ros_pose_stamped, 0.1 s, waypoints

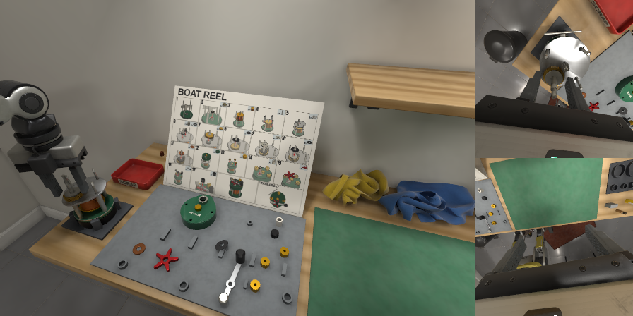R 370 -330 362, 0 0 -100, 0 -100 0, 110. L 415 474 121, 0 0 -100, 43 -91 0, 45. Base. Head 13 36. Camera 125 20 482, 79 18 -58, 23 -97 0
right_pose: {position: {x: 0.3698, y: -0.3301, z: 0.3624}, orientation: {x: -1.000, y: 0.000, z: 0.000, w: 0.000}}
right_gripper: {position: 0.1100}
left_pose: {position: {x: 0.4147, y: 0.4740, z: 0.1211}, orientation: {x: -0.976, y: -0.218, z: 0.001, w: 0.000}}
left_gripper: {position: 0.0446}
base: {forward: 0.0000, left: 0.0000, turn_left: 0.000}
head: {pan: 0.229, tilt: 0.621}

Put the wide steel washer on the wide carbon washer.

right_pose: {position: {x: 0.3699, y: -0.3301, z: 0.3627}, orientation: {x: -1.000, y: 0.000, z: 0.000, w: 0.000}}
left_pose: {position: {x: 0.4147, y: 0.4741, z: 0.1220}, orientation: {x: -0.976, y: -0.218, z: 0.001, w: 0.000}}
left_gripper: {position: 0.0464}
base: {forward: 0.0005, left: -0.0001, turn_left: -0.001}
head: {pan: 0.225, tilt: 0.616}
